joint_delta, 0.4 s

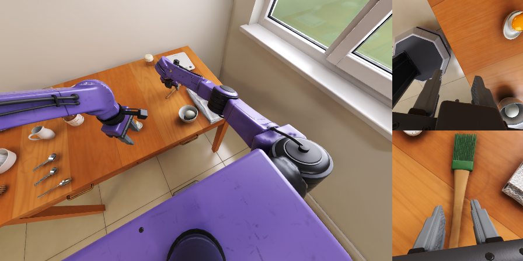R joints 71 9 116 36 16 88 45, 733 -206 798, 33 -20 -92, -69 -72 -8, 40. L joints 142 20 44 115 -29 -68 134, 418 80 942, 0 0 -100, 81 -58 0, 47. Torso joints 692. Camera 108 -31 1390, 42 -23 -88, -47 -88 0

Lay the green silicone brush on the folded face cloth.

R498466510424511447496500
